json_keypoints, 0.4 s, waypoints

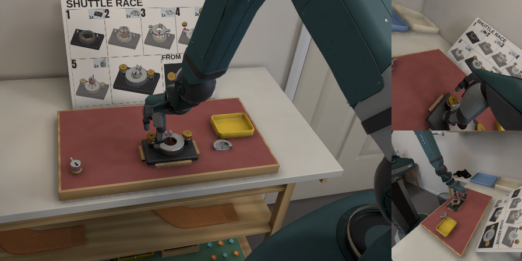R 615 39 79, 2 13 -99, 99 -14 0, 35, tips 15 12 124, 16 81 125, 6 43 75. Base. Camera -46 398 689, 63 -47 -62, -53 -84 9
{"arm": {"points": [612.2, 23.6, 197.8, 587.2, 42.7, 78.7, 641.9, 35.0, 78.8], "thumb": [15.1, 12.1, 124.3], "index": [15.6, 81.4, 125.3], "middle": [6.1, 43.2, 74.5]}, "base": [0.0, 0.0, 0.000]}

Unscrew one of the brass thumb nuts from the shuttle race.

{"arm": {"points": [612.0, 23.5, 197.8, 592.1, 41.9, 78.8, 636.6, 35.8, 78.9], "thumb": [15.2, 19.7, 124.3], "index": [15.6, 73.0, 125.3], "middle": [6.1, 43.2, 74.8]}, "base": [0.1, 0.0, 0.000]}
